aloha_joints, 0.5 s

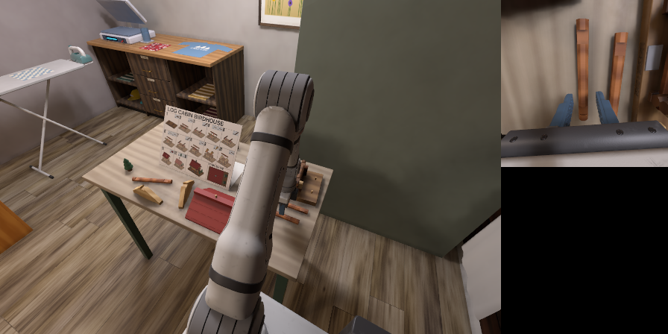R joints 79 41 113 -2 25 -87, 145 -478 60, -2 -1 -100, 16 -99 0, 36. Torso joints 615. Base. Head -59 42. Camera -34 78 793, 38 -64 -67, -86 -51 0
[1.387, 0.718, 1.980, -0.037, 0.441, -1.512, 0.33, 0.615, 0.000, 0.000, 0.000, -1.035, 0.735]

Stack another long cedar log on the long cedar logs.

[1.394, 0.747, 1.979, -0.002, 0.413, -1.475, 0.33, 0.615, 0.000, 0.000, 0.000, -1.035, 0.735]
